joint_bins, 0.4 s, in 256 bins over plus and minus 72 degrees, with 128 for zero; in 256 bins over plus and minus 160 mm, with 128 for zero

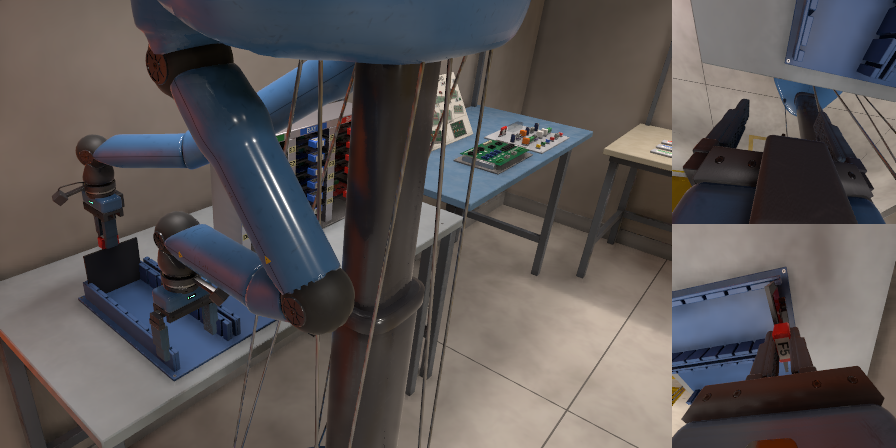R joints -35 48 37 0 -85 126, 576 133 135, 0 1 -100, 100 -1 0, 20. L joints 0 -49 140 0 -92 0, 151 216 124, 0 0 -100, 0 -100 0, 94. Torso joints 806. Base. Camera -558 673 792, 56 -69 -45, -76 -65 5

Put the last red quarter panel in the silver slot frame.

128 123 160 129 102 128 0 128 128 128 128 128 128 255 128 128 128 128
